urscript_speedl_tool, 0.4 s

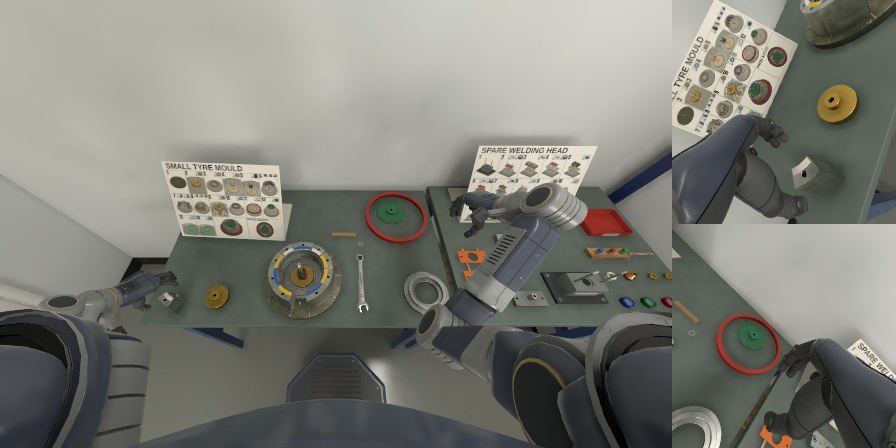R 344 531 366, 0 100 0, -17 0 99, 54, tips 15 12 124, 24 81 126, 6 81 126, -10 40 66, -21 39 60. L -539 723 229, -17 98 12, -55 0 -83, 74, tips 15 -2 124, 24 -91 126, 7 -92 126, -10 -40 67, -21 -39 60. Base. Head 0 56. Camera 830, 0 83 56, 100 0 0

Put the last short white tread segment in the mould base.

speedl(in_tool([0.000, 0.000, 0.000, 0.00, 0.00, 0.00]), a=5) # right
rq_move(110) # right
set_thumb([0.000, 0.000, 0.000]) # right
set_index([0.000, 0.000, 0.000]) # right
set_middle([0.000, 0.000, 0.000]) # right
set_ring([0.000, 0.000, 0.000]) # right
set_little([0.000, 0.000, 0.000]) # right
speedl(in_tool([-0.004, 0.012, 0.021, -0.01, 0.00, -0.02]), a=5) # left
rq_move(57) # left
set_thumb([0.000, 0.000, 0.000]) # left
set_index([0.000, 0.000, 0.000]) # left
set_middle([0.000, 0.000, 0.000]) # left
set_ring([0.000, 0.000, 0.000]) # left
set_little([0.000, 0.000, 0.000]) # left
set_base([0.000, 0.000, 0.000])
set_head([0.00, 0.00])
